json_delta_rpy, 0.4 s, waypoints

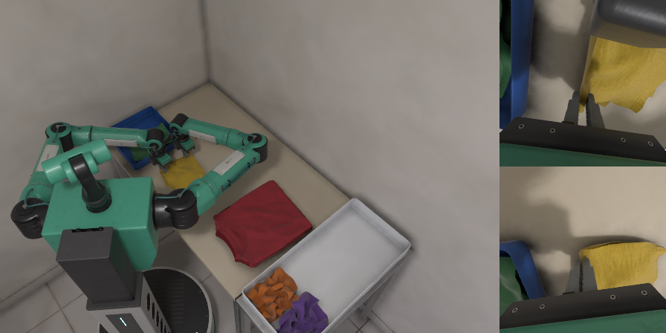R 562 -218 47, 0 0 -100, -78 -63 0, 3. L 481 -117 49, 0 0 -100, -76 -65 0, 12. Base. Camera -693 -428 1543, 61 -4 -79, -7 -100 0

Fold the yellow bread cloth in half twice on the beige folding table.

{"right": {"position": {"x": 13.0, "y": 9.4, "z": -12.9}, "rotation": {"roll": 0.1, "pitch": -0.3, "yaw": 0.0}, "grip": 0.00}, "left": {"position": {"x": 12.4, "y": 10.2, "z": -13.4}, "rotation": {"roll": 0.0, "pitch": -0.1, "yaw": 0.1}, "grip": 0.07}, "base": {"forward": 0.0, "left": 0.1, "turn_left": 0.0}}
